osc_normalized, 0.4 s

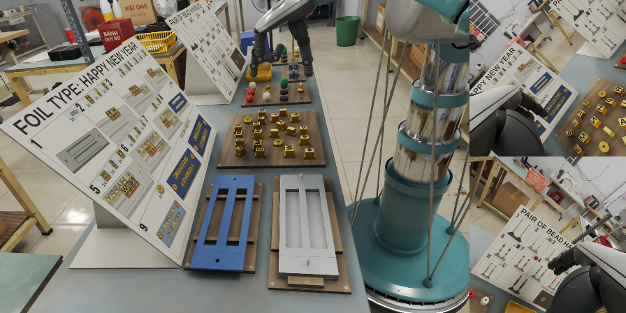R 464 -89 320, 0 0 -100, 100 0 0, 96, tips 15 -12 123, 21 106 124, 4 106 125. L 324 289 189, 0 0 -100, -100 -5 0, 62, tips 15 6 124, 16 -100 125, 6 -43 75. Base. Camera 170 821 379, 38 -73 -56, -92 -38 -13

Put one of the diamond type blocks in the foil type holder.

[0.000, 0.000, 0.000, 0.000, 0.000, 0.000, -1.00, 0.000, 0.000, 0.000, 0.000, 0.000, 0.000, 0.000, 0.000, 0.000, -0.168, 0.022, -0.337, -0.003, 0.003, 0.128, 0.18, 0.001, -0.076, 0.001, 0.001, 0.085, 0.001, 0.000, 0.000, 0.000, 0.000, 0.000, 0.000]
